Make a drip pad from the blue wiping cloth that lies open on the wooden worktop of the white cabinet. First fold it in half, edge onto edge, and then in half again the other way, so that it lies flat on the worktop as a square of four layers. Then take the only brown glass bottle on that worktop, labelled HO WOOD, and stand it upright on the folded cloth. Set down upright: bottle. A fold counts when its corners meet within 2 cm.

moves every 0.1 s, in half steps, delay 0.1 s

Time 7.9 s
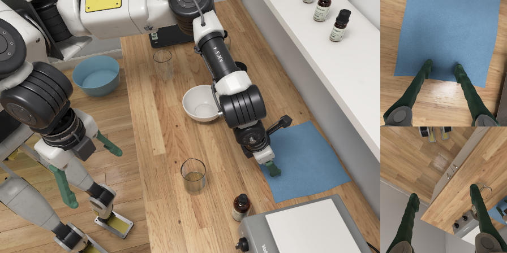C553 R444642323500600500553500585124e395551270 L554705363537592510527500404055e500602414

L498508500500500500490
L496506500500500500490
L496506500500500500490
L498506500500500500490
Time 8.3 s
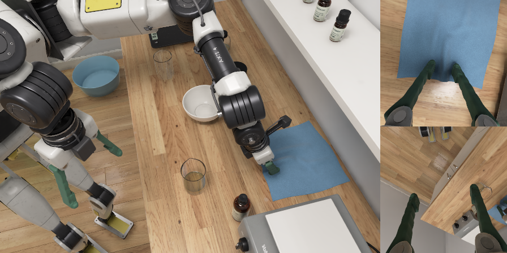C553 R444642323500600500553500585124e395551270 L553705362538592511527500404034e500602414

L496506500500500500490
L496506498500500500490
L496506498500500500490
L496506500500500500491
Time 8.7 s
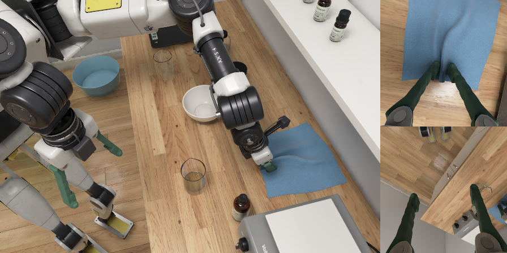C553 R444642323500600500553500585124e395551270 L553705362538592511527500404014e500602414

L496506500500500502493
L498504500
L498504500500500500495
hold
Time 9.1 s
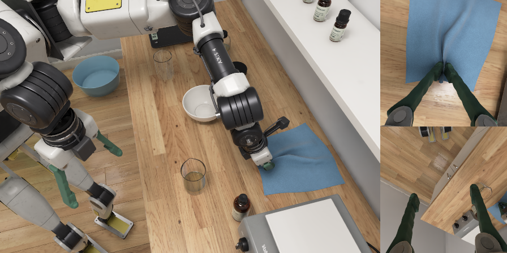C553 R444642323500600500553500585124e395551270 L552706362537592510527500404002e500602414

hold
hold
hold
hold
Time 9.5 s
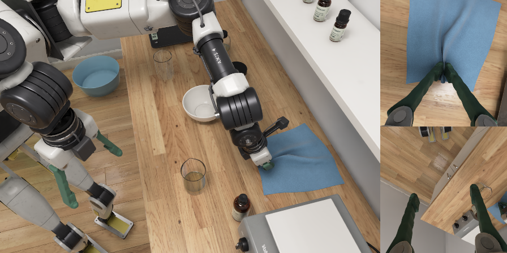C553 R444642323500600500553500585124e395551270 L552706362537592510527500404002e500602414

hold
L494486495490502503500
L485470488480502504500
L479456484471502505500
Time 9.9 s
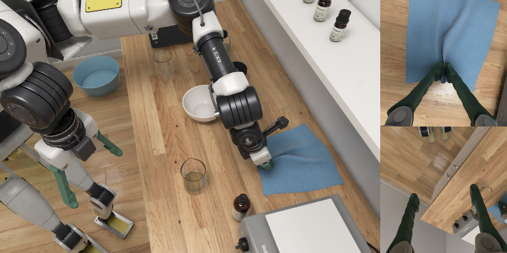C553 R445642323500600500553500585124e395551270 L551704361537593506527495404002e501601421

L472452481467504507500
L468450475465508509500
L465456472469510511500
L463456470469510511500
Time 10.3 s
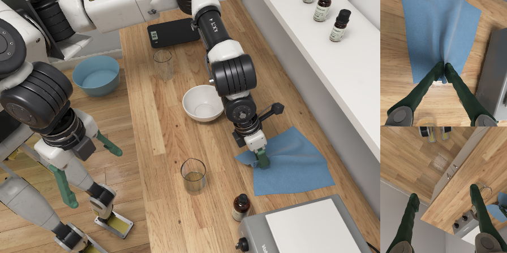C553 R444642323500600500553500585124e395551270 L545693357532593482524474406002e501599438

L461456468467512509500
L459458468469512509500e488502565
L459460470473512507500
L463466470479510506500
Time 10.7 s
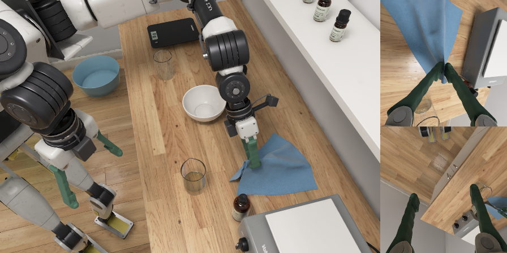C553 R445642323500600500553500585124e395551270 L536684350524588460519455413002e498599451

L470478477485508505500
L483486484
L496496496498502502500
L500500500
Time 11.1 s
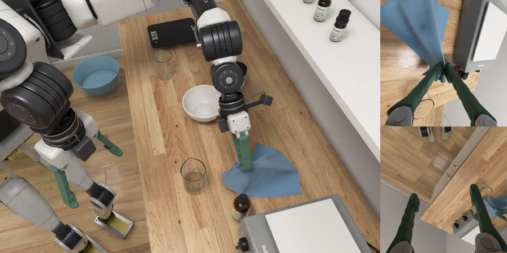C553 R445642323500600500553500585124e395551270 L531679346519585451515448416002e498600454

hold
hold
hold
hold
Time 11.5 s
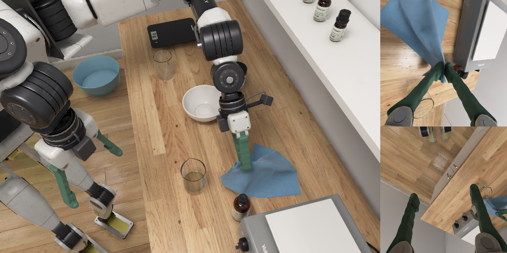C553 R445642323500600500553500585124e395551270 L531679346519585451516448416002e498600454

hold
hold
hold
hold
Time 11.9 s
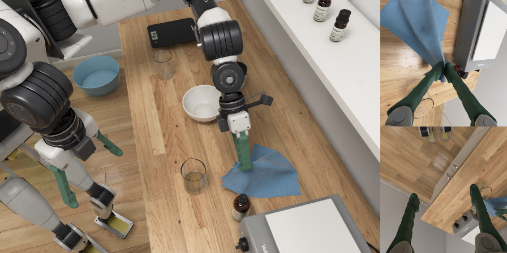C553 R444642323500600500553500585124e395551270 L531679346519585451516448416002e498600454

hold
hold
hold
hold
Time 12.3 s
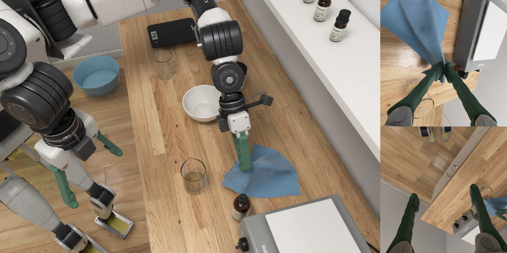C553 R445642323500600500553500585124e395551270 L531679346519585451516448416002e498600454

hold
hold
hold
hold
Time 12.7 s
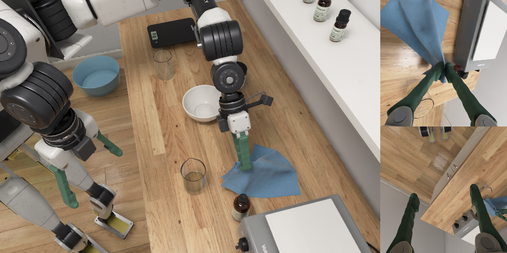C553 R445642323500600500553500585124e395551270 L531679346519585451516448416002e498600454

hold
hold
hold
hold
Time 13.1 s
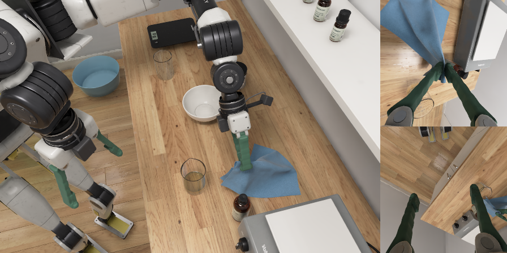C553 R445642323500600500553500585124e395551270 L531679346519585451516448416002e498600454

hold
hold
hold
hold
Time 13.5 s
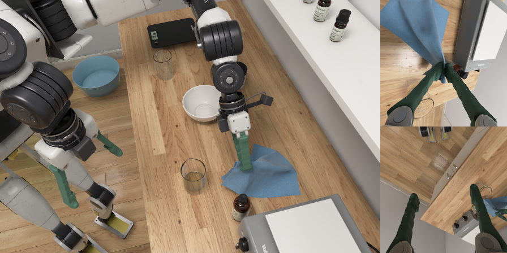C553 R445642323500600500553500585124e395551270 L531679346519585451516448416002e498600454

hold
hold
hold
hold
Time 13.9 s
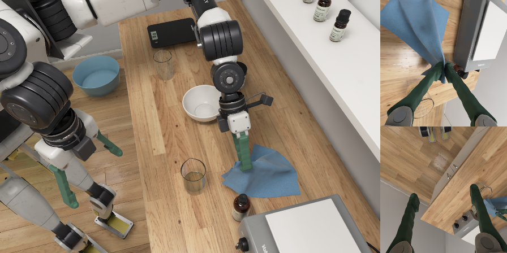C553 R445642323500600500553500585124e395551270 L531679346519585451516448416002e498600454

hold
hold
hold
hold
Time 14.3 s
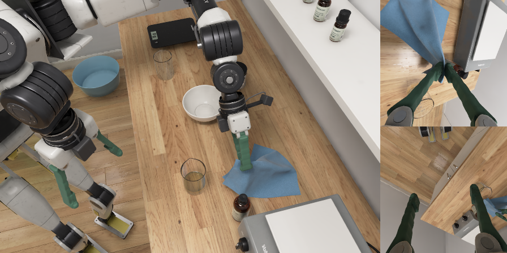C553 R445642323500600500553500585124e395551270 L531679346519585451516448416002e498600454

hold
hold
L491512507
L480522516500500498500
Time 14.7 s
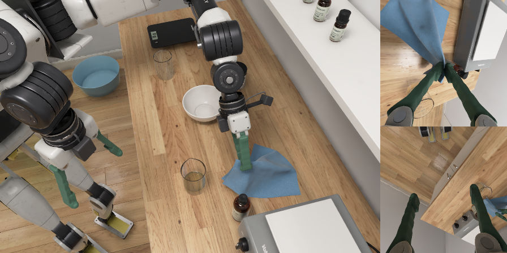C553 R445642323500600500553500585124e395551270 L531680346519585451516448416002e497600455

L475528526501498494500
L472528535501494490500
L472528543503492490500
L473526546507494491500
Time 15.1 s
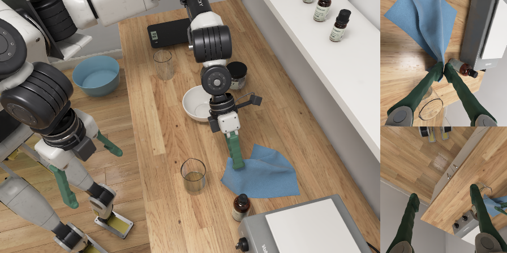C553 R445642323500600500553500585124e395551270 L525686352525584452515448416002e495604462

L476532542511496493500e495500508
L480540538515496495500
L482542536519496496500
L482540536520496496500
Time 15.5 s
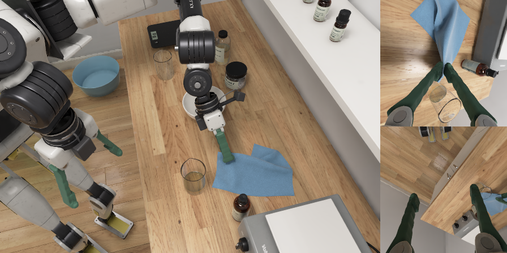C553 R444642323500600500553500585124e395551270 L520692360531586459515453413002e495604463

L487534531519496496500
L489530525519496496500
L492528521514498497500
L496524516
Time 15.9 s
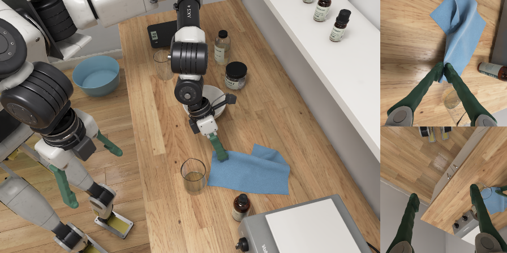C553 R445642323500600500553500585124e395551270 L517700367534590472517465408002e497605458

L497514508502500500500
L500504504
hold
hold
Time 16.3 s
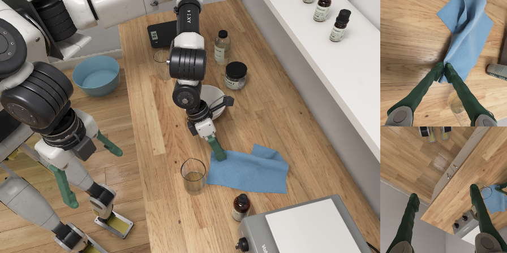C553 R445642323500600500553500585124e395551270 L517703370535590475517467407002e497606457

hold
hold
hold
hold
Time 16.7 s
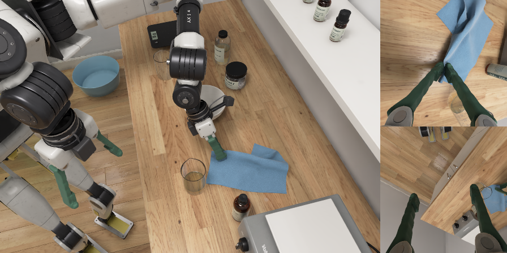C553 R445642323500600500553500585124e395551270 L517703370535590475517467407002e497606457

hold
hold
hold
hold
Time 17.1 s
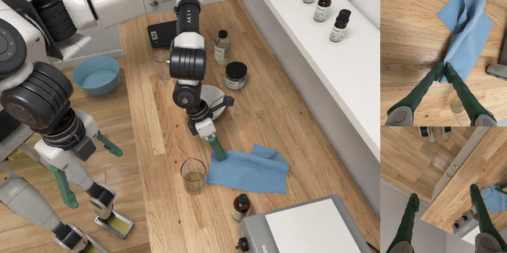C553 R444642323500600500553500585124e395551270 L517703369535590475517467407002e497606457

hold
hold
hold
hold
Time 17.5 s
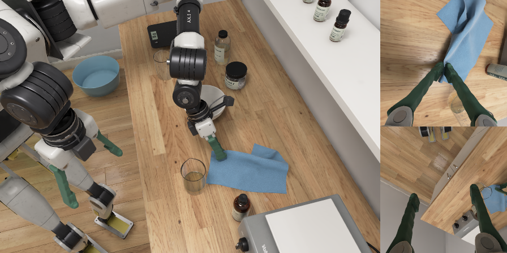C553 R445642323500600500553500585124e395551270 L517703369535590475517467407002e497606457

hold
hold
hold
hold
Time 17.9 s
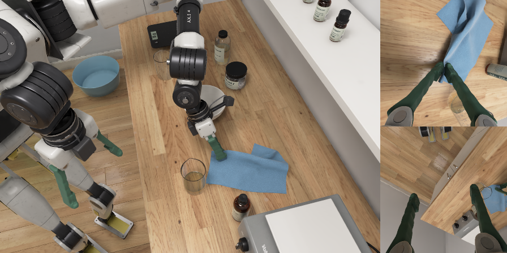C553 R445642323500600500553500585124e395551270 L517703369535590475517467407002e497606457

hold
hold
hold
hold
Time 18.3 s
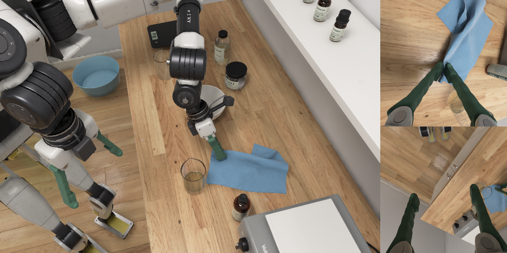C553 R445642323500600500553500585124e395551270 L517703369535590475517467407002e497606457

hold
hold
hold
hold
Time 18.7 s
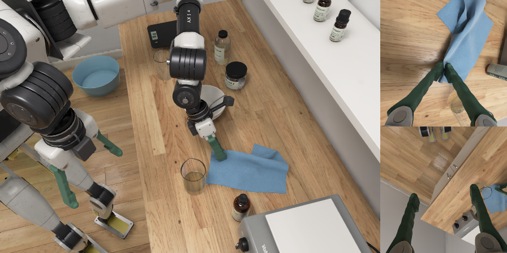C553 R445642323500600500553500585124e395551270 L517703369535590475517467407002e497606457

hold
hold
hold
hold
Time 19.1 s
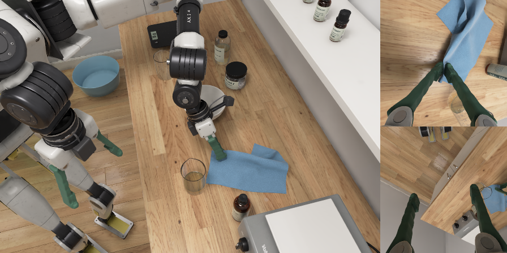C553 R445642323500600500553500585124e395551270 L517703369535590475517467407002e497606457

hold
hold
hold
hold
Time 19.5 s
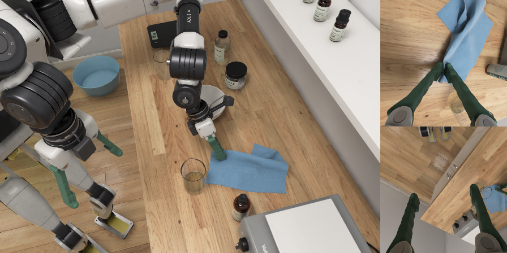C553 R445642323500600500553500585124e395551270 L517703369535590475517467407002e497606457

hold
hold
hold
hold
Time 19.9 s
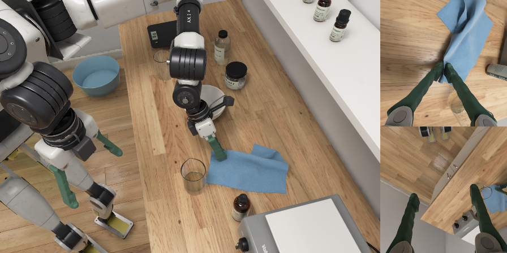C553 R445642323500600500553500585124e395551270 L517703370535590475517467407002e497606457

hold
hold
hold
hold
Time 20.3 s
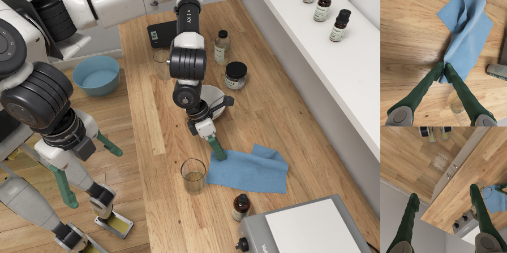C553 R445642323500600500553500585124e395551270 L517703369535590475517467407002e497606457

hold
hold
hold
hold
